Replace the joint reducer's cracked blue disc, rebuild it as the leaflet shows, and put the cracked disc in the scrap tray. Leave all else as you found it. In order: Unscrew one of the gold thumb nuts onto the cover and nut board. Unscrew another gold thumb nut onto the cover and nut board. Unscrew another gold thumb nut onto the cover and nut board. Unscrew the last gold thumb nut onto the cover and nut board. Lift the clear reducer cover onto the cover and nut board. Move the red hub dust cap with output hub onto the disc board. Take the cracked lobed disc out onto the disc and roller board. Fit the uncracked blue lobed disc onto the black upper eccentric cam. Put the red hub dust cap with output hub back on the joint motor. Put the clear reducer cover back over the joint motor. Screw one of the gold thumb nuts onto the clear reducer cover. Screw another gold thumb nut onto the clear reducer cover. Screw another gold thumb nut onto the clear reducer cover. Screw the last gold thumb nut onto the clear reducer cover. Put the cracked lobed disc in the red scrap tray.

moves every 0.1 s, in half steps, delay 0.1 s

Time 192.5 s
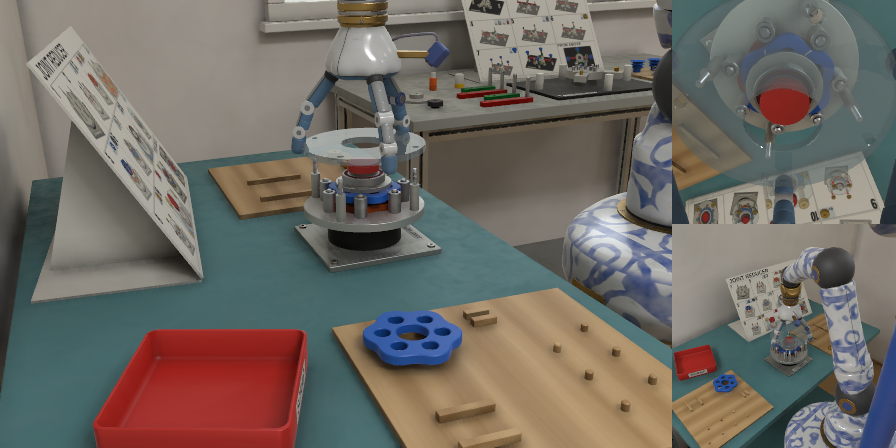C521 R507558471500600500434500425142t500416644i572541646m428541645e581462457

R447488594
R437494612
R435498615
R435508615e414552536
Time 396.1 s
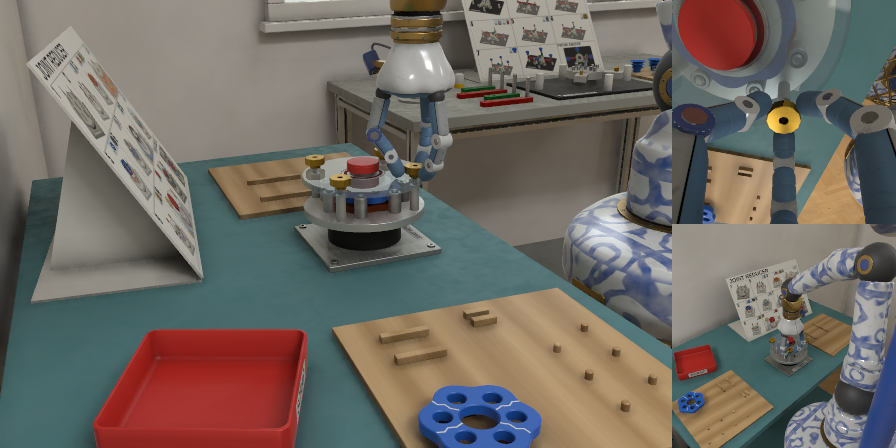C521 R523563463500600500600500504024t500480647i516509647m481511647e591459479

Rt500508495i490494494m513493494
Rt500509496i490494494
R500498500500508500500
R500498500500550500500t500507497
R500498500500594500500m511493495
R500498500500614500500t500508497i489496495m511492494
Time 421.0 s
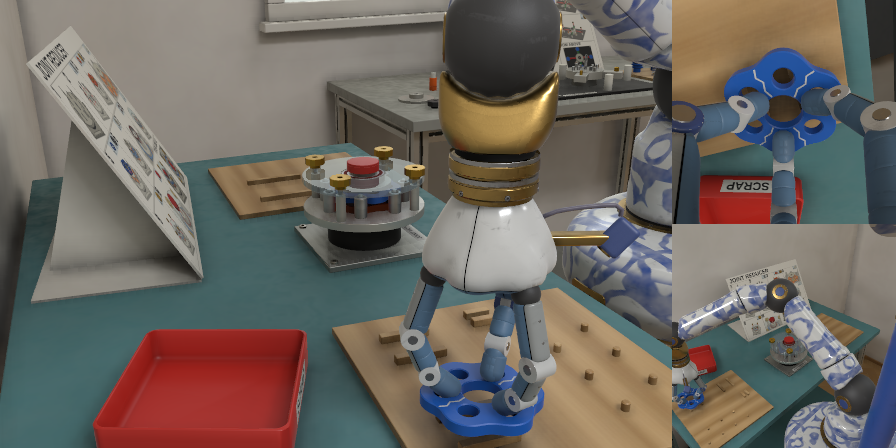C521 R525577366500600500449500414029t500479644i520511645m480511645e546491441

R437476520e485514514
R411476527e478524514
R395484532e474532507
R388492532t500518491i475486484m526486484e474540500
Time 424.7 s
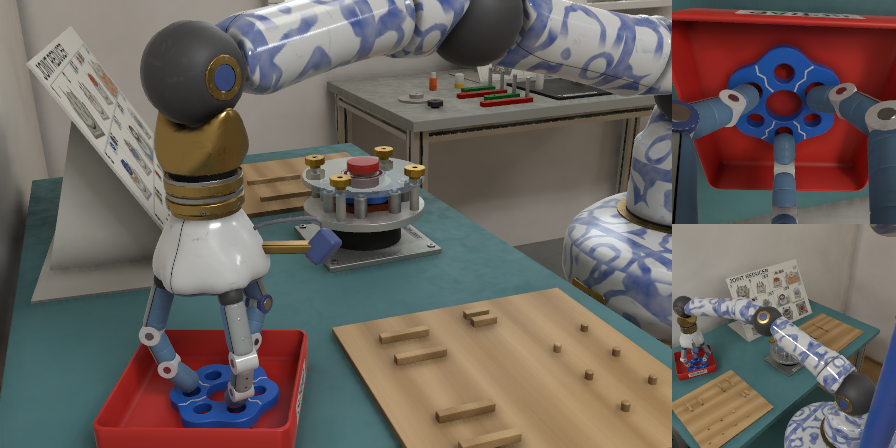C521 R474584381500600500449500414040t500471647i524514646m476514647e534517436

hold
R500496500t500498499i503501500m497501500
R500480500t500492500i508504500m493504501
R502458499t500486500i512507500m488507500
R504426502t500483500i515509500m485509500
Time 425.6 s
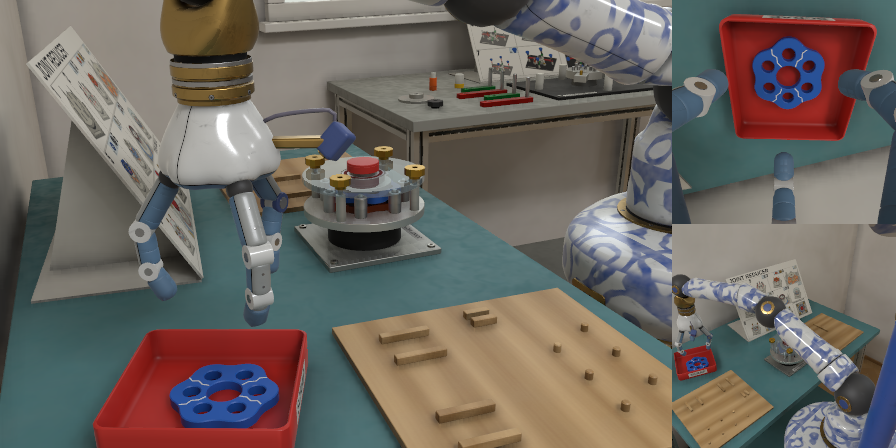C521 R478560384500600500449500414092t500445647i547527647m454527647e537508437

R581414551e542400587
R584424552e548412578
R573434546e549432561
R554452535e539454540
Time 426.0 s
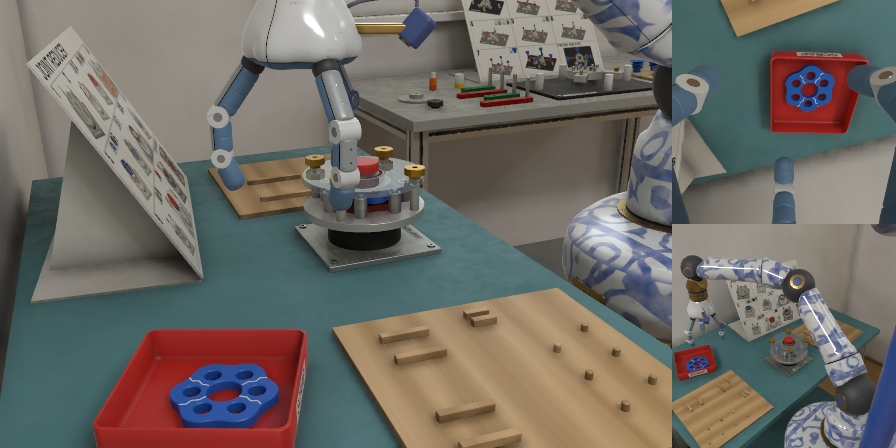C521 R495542394498600500449499414100t500442647i550529647m450529647e546486455

R535468523e525472525
R518484510
hold
hold
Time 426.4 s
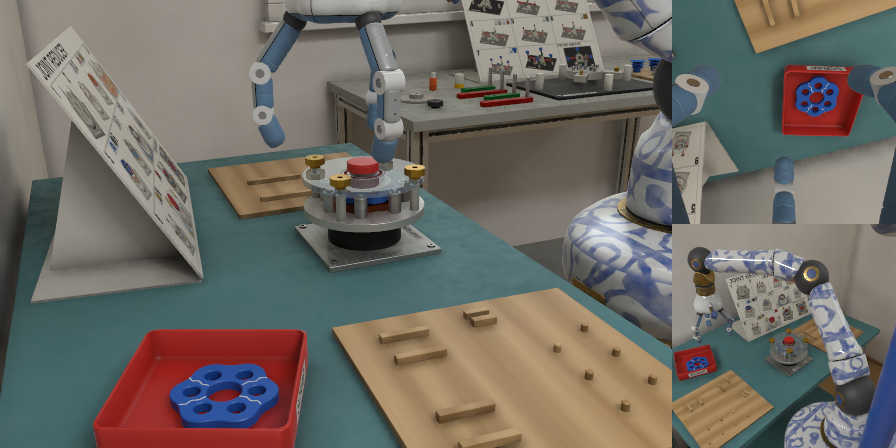C521 R501536398499600500449499414100t500442647i550529647m450529647e552479462

hold
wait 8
R501500502
hold
hold
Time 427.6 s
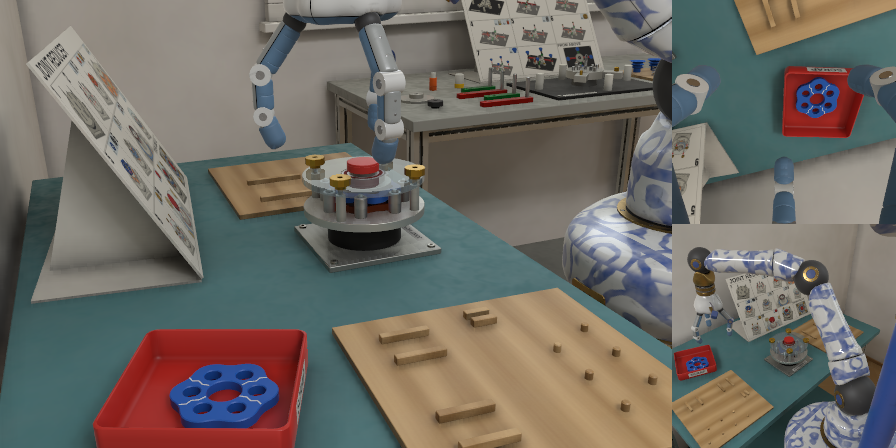C521 R501536398500600500449500414100t500442647i550529647m450529647e552479462

hold
hold
hold
hold
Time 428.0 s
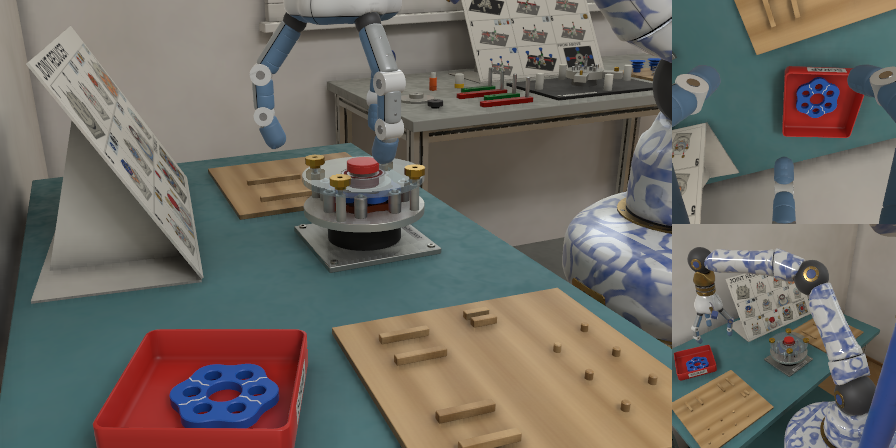C521 R501536398500600500449500414100t500442647i550529647m450529647e552479462

done
